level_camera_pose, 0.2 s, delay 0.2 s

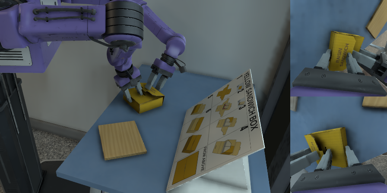R -17 542 875, 28 94 19, -77 34 -53, 44. L 63 532 928, -41 87 -29, -71 -50 -50, 50. Base. Camera 592, 3 53 85, 100 -5 0
R496636469528594519423534447044 L516633482459587471429450450050 B500500500

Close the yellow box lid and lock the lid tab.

R496634469529594519423534447044 L515634482473594480423466446050
